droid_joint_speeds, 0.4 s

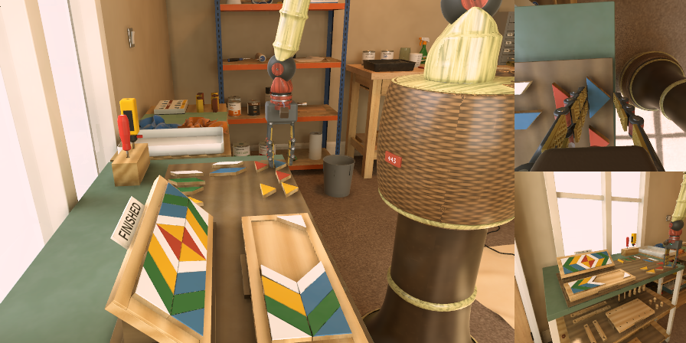R joints 39 25 48 93 1 13 65, 390 -290 38, 0 0 -100, -97 25 0, 46. Torso joints 373. Base. Camera 837 759 445, -31 -88 -37, -94 34 -1

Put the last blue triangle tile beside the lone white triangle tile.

[0.00, 0.00, 0.00, 0.00, 0.00, 0.01, 0.00, 0.76, 0.000, 0.000, 0.000, 0.000]
